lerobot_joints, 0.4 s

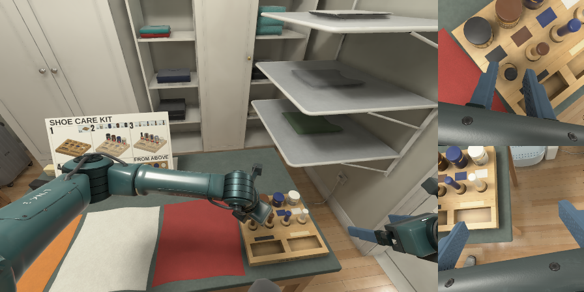R joints 54 86 -73 129 -120 41 -154, 422 -294 1015, 55 27 -79, 45 -89 0, 110. L joints 65 22 -89 106 -136 73 -122, 445 -16 943, 38 -23 -90, -50 -87 1, 31. Torso joints 497. Base. Head 12 38. Camera 114 18 1437, 77 16 -62, 21 -98 0
{"right_j1.pos": 54.1, "right_j2.pos": 86.5, "right_j3.pos": -73.5, "right_j4.pos": 128.8, "right_j5.pos": -120.1, "right_j6.pos": 40.9, "right_j7.pos": -154.0, "right_grip.pos": 100, "left_j1.pos": 65.0, "left_j2.pos": 22.1, "left_j3.pos": -89.0, "left_j4.pos": 106.0, "left_j5.pos": -136.3, "left_j6.pos": 73.1, "left_j7.pos": -122.3, "left_grip.pos": 28, "t1.pos": 496.6, "forward.pos": 0.0, "left.pos": 0.0, "turn_left.pos": 0.0, "pan.pos": 12.0, "tilt.pos": 38.0}

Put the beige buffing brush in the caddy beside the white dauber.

{"right_j1.pos": 54.1, "right_j2.pos": 86.5, "right_j3.pos": -73.5, "right_j4.pos": 128.8, "right_j5.pos": -120.1, "right_j6.pos": 40.9, "right_j7.pos": -153.9, "right_grip.pos": 100, "left_j1.pos": 66.4, "left_j2.pos": 33.4, "left_j3.pos": -87.0, "left_j4.pos": 114.4, "left_j5.pos": -136.0, "left_j6.pos": 74.7, "left_j7.pos": -118.9, "left_grip.pos": 46, "t1.pos": 496.5, "forward.pos": 0.2, "left.pos": 0.1, "turn_left.pos": 0.0, "pan.pos": 12.0, "tilt.pos": 38.0}
